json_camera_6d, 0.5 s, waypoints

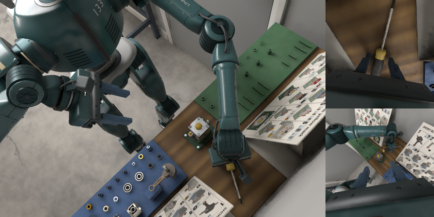R -87 -3 610, 77 18 61, 13 90 -42, 60. L 208 167 846, 20 40 89, -96 26 10, 50. Base. Camera 888, -20 -40 -89
{"right": {"position": [-0.087, -0.003, 0.610], "rotation": [0.626, -0.403, -0.668, 0.128, 0.898, -0.422], "gripper": 0.060}, "left": {"position": [0.208, 0.167, 0.846], "rotation": [0.189, 0.880, -0.436, -0.961, 0.256, 0.101], "gripper": 0.050}, "base": [0.000, 0.000, 0.000]}

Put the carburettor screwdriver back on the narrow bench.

{"right": {"position": [-0.087, -0.004, 0.610], "rotation": [0.626, -0.403, -0.667, 0.128, 0.898, -0.422], "gripper": 0.060}, "left": {"position": [0.180, 0.119, 0.776], "rotation": [0.189, 0.880, -0.436, -0.961, 0.256, 0.101], "gripper": 0.050}, "base": [0.000, 0.000, 0.000]}
